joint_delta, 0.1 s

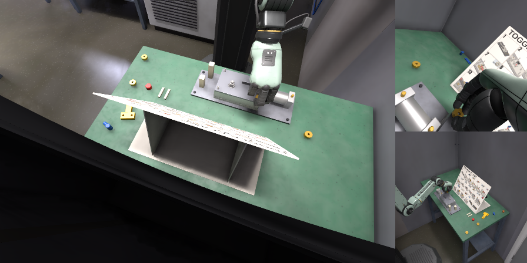R joints -22 5 98 -5 -65 8, 586 204 898, 3 1 -100, 97 25 3, 13, tips 20 40 148, 31 72 150, 8 72 150, -13 52 67. Torso joints 771. Base. Camera 978 136 1405, -37 -14 -92, -33 94 -1

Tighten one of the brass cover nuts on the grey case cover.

R474503498431481606487t504525491i497488496m500488495r500500500 B500500500
